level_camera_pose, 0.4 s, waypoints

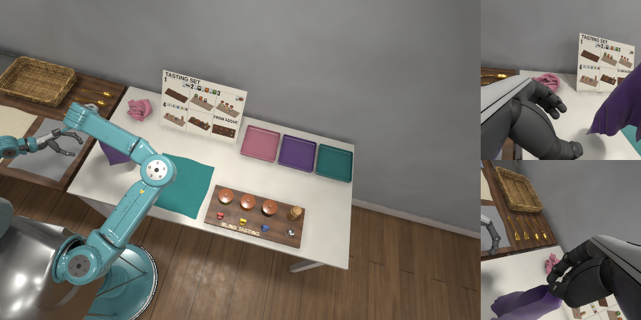R -448 864 557, 0 100 0, -28 0 96, 0, tips 16 44 122, 26 53 125, 4 52 123. L -614 1060 570, 80 57 -18, -22 0 -98, 49, tips 15 -15 124, 21 -79 126, 4 -79 126. Base. Camera 2051, 9 89 46, 100 -10 0
R388716389500600500472500596000t500500500i500500500m500500500 L347765392580557482478500402049t500500500i500500500m500500500 B500500500

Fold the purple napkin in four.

R388715389500600500474500597000t503520490i494486494m500495498 Lm500501500
